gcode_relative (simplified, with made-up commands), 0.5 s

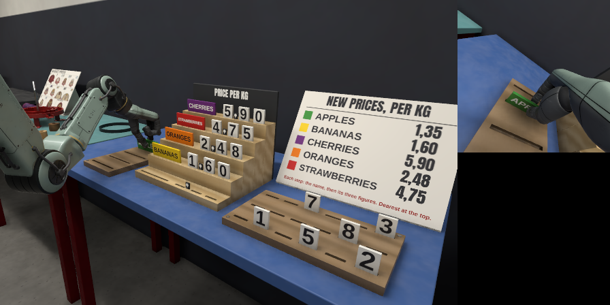R 567 405 53, 15 3 -99, 97 19 15, 0, tips 20 45 149, 22 66 151, 8 52 86, -13 48 77. Base. Camera 189 -633 369, 56 77 -31, 81 -58 2

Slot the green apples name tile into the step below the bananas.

G91 G1 X-29.1 Y-29.3 Z55.0
M100 (thumb) -0.7 1.8 -0.7
M100 (index) 0.1 -1.1 -0.6
M100 (middle) 0.0 0.2 -6.9
M100 (ring) 0.0 1.1 -4.3
